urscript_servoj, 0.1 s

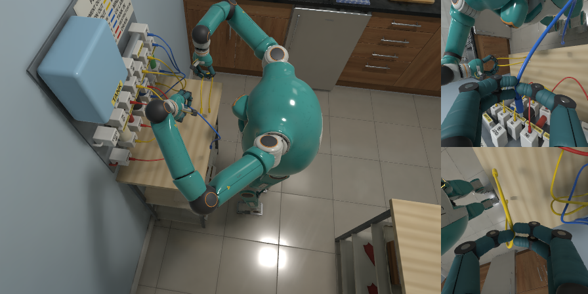R joints 102 65 -57 119 114 -103 103, 345 -151 1128, 0 0 -100, 93 -37 0, 0, tips 0 -10 130, 12 6 132, -12 5 131. L joints 96 78 -42 102 -36 87 142, 351 132 1278, -15 -69 -71, 15 70 -70, 0, tips 0 11 130, 12 -4 131, -12 -5 131. Torso joints 479. Base. Camera 130 744 2109, 7 -48 -88, -99 -15 0
servoj([1.7799, 1.1409, -0.9900, 2.0787, 1.9972, -1.7964, 1.7933]) # right
rq_move(255) # right
set_thumb([0.000, -0.010, 0.130]) # right
set_index([0.012, 0.006, 0.132]) # right
set_middle([-0.012, 0.005, 0.131]) # right
servoj([1.6723, 1.3550, -0.7403, 1.7771, -0.6332, 1.5204, 2.4717]) # left
rq_move(255) # left
set_thumb([0.000, 0.011, 0.130]) # left
set_index([0.012, -0.004, 0.131]) # left
set_middle([-0.012, -0.005, 0.131]) # left
set_torso([0.479])
set_base([0.000, 0.000, 0.0000])

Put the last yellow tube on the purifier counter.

servoj([1.7804, 1.1416, -0.9892, 2.0799, 1.9984, -1.7961, 1.7943]) # right
set_thumb([0.000, -0.002, 0.126]) # right
set_index([0.012, -0.001, 0.128]) # right
set_middle([-0.012, 0.000, 0.128]) # right
servoj([1.6725, 1.3561, -0.7397, 1.7781, -0.6323, 1.5204, 2.4723]) # left
set_thumb([0.000, 0.004, 0.126]) # left
set_index([0.012, 0.001, 0.128]) # left
set_middle([-0.012, 0.001, 0.128]) # left
set_base([0.009, 0.000, 0.0014])
